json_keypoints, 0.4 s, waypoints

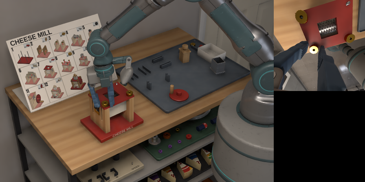R 380 415 155, -6 -9 -99, -49 -86 11, 34. Base. Camera -759 1073 1165, 67 -46 -59, -56 -83 1
{"arm": {"points": [387.3, 426.3, 274.0, 393.2, 438.8, 151.7, 366.5, 391.8, 157.7]}, "base": [0.0, 0.0, 0.000]}

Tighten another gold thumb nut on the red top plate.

{"arm": {"points": [388.8, 427.3, 272.9, 386.5, 441.5, 150.7, 393.3, 387.8, 156.5]}, "base": [0.0, -0.2, 0.000]}
